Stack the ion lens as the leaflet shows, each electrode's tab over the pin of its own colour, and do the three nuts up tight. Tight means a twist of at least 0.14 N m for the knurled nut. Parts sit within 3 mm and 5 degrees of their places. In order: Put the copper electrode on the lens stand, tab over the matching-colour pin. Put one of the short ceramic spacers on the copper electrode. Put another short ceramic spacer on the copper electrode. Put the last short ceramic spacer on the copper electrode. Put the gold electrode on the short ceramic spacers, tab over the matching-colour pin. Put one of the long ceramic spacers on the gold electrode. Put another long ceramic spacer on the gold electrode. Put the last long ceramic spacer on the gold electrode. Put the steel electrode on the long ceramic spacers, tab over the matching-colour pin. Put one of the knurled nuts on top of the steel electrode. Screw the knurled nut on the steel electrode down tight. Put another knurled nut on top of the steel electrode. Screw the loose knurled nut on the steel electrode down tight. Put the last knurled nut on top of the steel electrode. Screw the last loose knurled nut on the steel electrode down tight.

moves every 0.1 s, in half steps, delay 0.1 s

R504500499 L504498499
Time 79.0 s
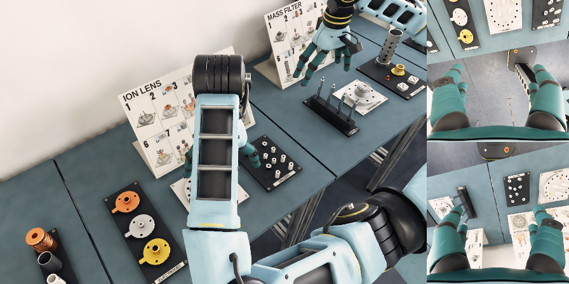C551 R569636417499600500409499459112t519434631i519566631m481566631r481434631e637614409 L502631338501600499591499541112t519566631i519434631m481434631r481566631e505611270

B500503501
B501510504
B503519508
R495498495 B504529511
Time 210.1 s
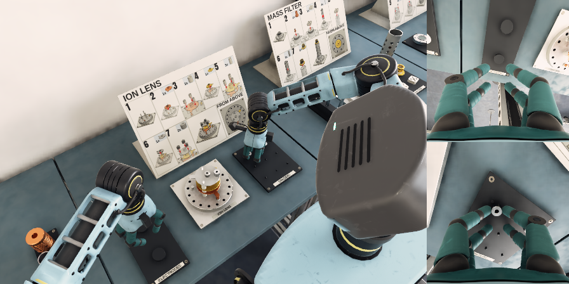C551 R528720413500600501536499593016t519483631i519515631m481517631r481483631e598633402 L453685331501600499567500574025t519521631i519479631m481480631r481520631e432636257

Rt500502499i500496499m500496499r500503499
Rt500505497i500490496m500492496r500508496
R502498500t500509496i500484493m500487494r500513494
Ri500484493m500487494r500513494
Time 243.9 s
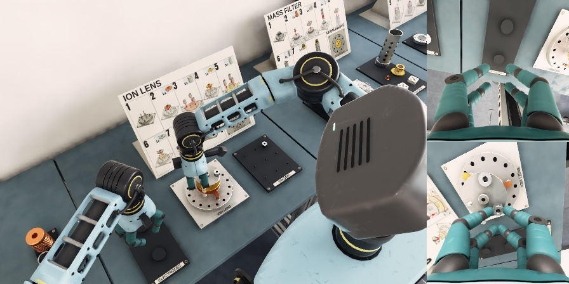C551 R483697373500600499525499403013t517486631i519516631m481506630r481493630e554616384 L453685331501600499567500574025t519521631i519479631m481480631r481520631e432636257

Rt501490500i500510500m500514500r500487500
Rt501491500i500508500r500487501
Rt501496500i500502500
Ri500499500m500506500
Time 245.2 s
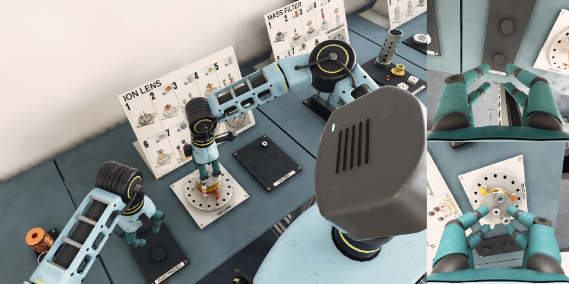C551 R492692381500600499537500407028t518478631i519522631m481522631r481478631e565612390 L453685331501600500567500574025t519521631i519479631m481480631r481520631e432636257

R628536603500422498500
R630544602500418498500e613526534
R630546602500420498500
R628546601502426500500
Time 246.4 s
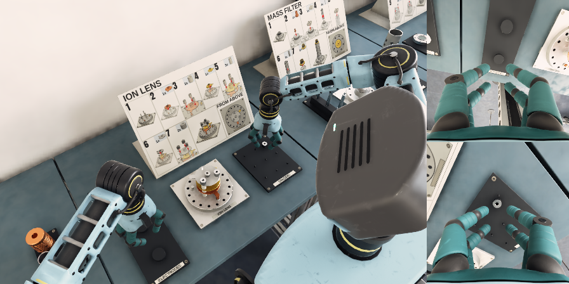C551 R538712421501600499596499473028t518478631i519522631m481522631r481478631e606626401 L453685331501600499567500574025t519521631i519479631m481480631r481520631e432636257

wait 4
R500500498
hold
hold
R500498498
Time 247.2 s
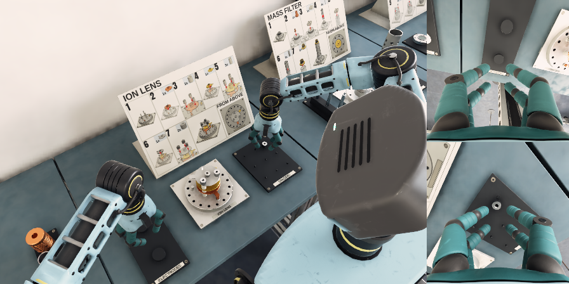C551 R538713421501600500596499473028t518478631i519522631m481522631r481478631e606627401 L453685331501600499567500574025t519521631i519479631m481480631r481520631e432636257

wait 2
R500516498
R499532496
R497540497
R497536497
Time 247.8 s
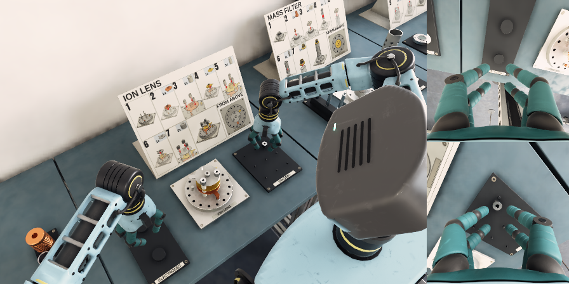C551 R538715421501600500596499473028t518478631i519522631m481522631r481478631e605628401 L453685331501600499567500574025t519521631i519479631m481480631r481520631e432636257

R499524496
hold
hold
hold
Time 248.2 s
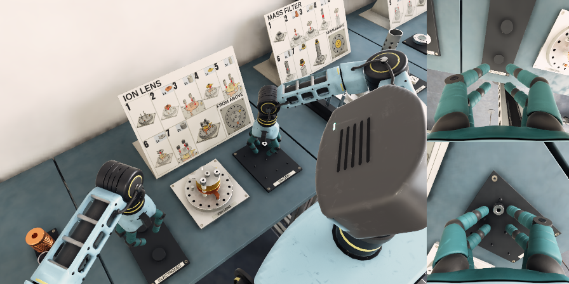C551 R537720420501600499596498473028t518478631i519522631m481522631r481478631e603630402 L453685331501600499567500574025t519521631i519479631m481480631r481520631e432636257

hold
R504500501t500510500i500490500m500490500r500505500
hold
R504498501t500504500i500495500m500496500
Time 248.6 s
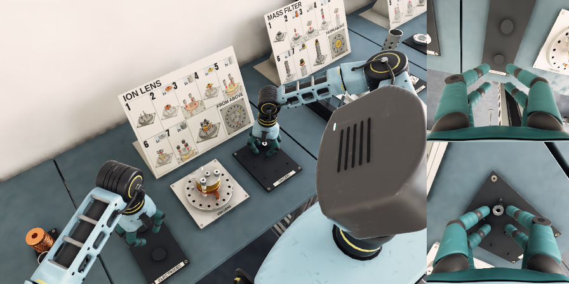C551 R537720420501600500596499473025t518479631i519521631m481521631r481479631e603630402 L453685331501600499567500574025t519521631i519479631m481480631r481520631e432636257

Ri500499500m500496500r500505500
Rr500504500
Rm500499500r500502500
Rt500505499i500493498m500495498r500505498
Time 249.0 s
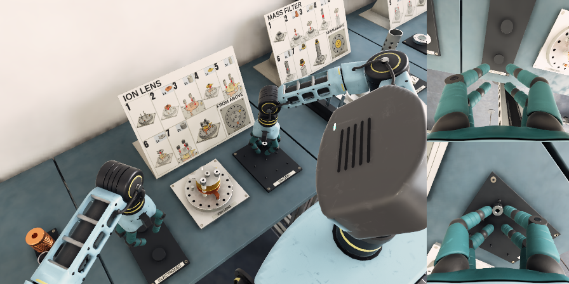C551 R538720421501600500596499473017t518483631i519516631m481513631r481485631e603630402 L453685331501600499567500574025t519521631i519479631m481480631r481520631e432636257

Rt500509497i500486495m500490496r500510496
Rt500511496i500483493m500486494r500514494
hold
R501488498t500511496i500484493m500492496
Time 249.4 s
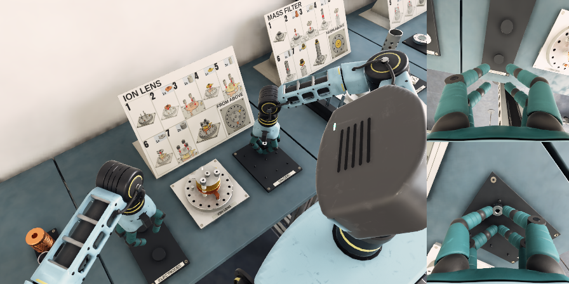C551 R538720421501600500596499473012t518485630i519514631m481506628r481493628e603630402 L453685331501600499567500574025t519521631i519479631m481480631r481520631e432636257

R500468498
R485444489500506500500
R463424474500520500500t500510497m500493497
R431416453500542500500
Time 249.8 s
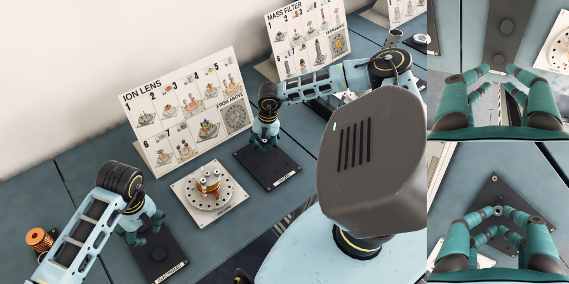C551 R536714420501600500596499471012t518486630i519514631m481505628r481493628e604628401 L453685331501600499567500574025t519521631i519479631m481480631r481520631e432636257

R400420436500566500500e423458496
R378426423500588500500
R369430419500604500500
R365432418499612502500
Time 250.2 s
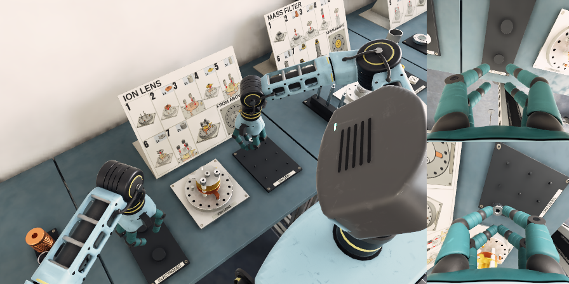C551 R520701410501600500578499438012t518486631i519514631m481505628r481493628e594622401 L453685331501600499567500574025t519521631i519479631m481480631r481520631e432636257

R365434420499616502500
R369440421499610502500
R376454421500600500500
R390476428500582500500
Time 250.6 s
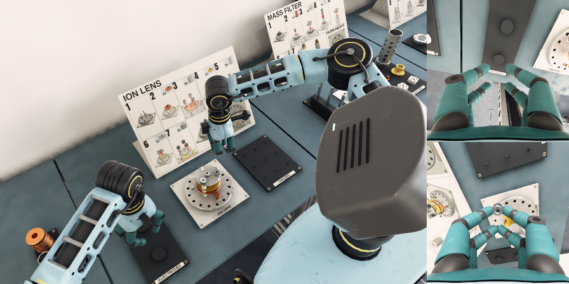C551 R499691398500600499526499404011t518486631i519514631m481505628r481493628e575617396 L453685331501600499567500574025t519521631i519479631m481480631r481520631e432636257

R408498436500560502500
R435518452500540502500
R464530472
R485530487
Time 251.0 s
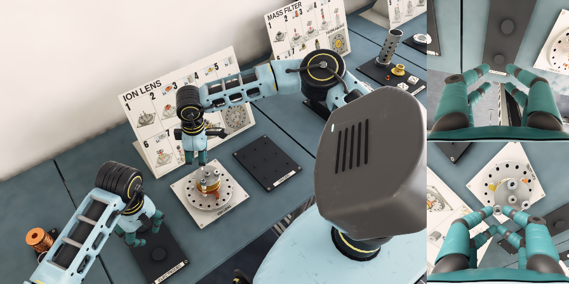C551 R484691387501600499493499400011t518486631i519514631m481505628r481493628e558618388 L453685330501600499567500574025t519521631i519479631m481480631r481520631e432636257

hold
R502508500
R504502499500500502500
hold
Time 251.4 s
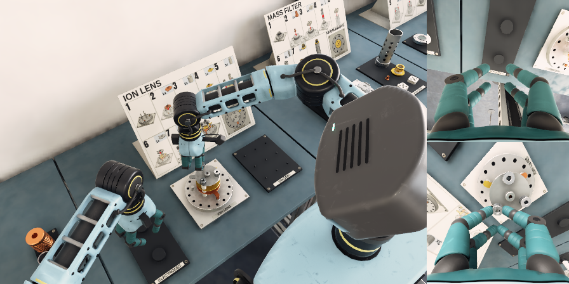C551 R482694387500600499490499400011t518486631i519514631m481505628r481493628e556620387 L453685331501600499567500574025t519521631i519479631m481480631r481520631e432636257

hold
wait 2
R502502500
R502504500
R504506499e495500497
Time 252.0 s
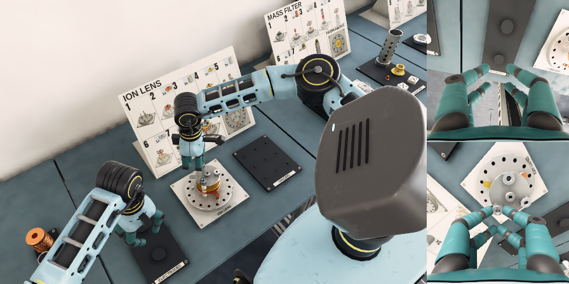C551 R482694387500600499490499400011t518486631i519514631m481505628r481493628e556620387 L453685331501600499567500574025t519521631i519479631m481480631r481520631e432636257

R504506499
R504506499
R504508499
hold
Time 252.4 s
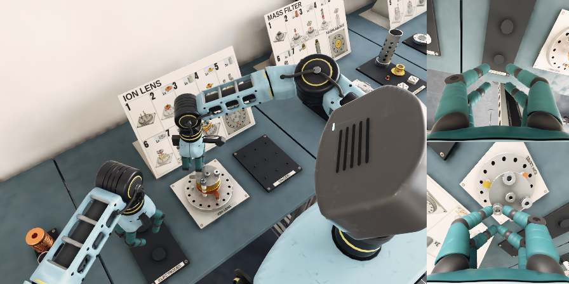C551 R482695387500600499490499400011t518486631i519514631m481505628r481493628e556620387 L453685331501600499567500574025t519521631i519479631m481480631r481520631e432636257

R502506501500504500500
R503502505500528500500
R504500509500554500500
R507500513500576500500
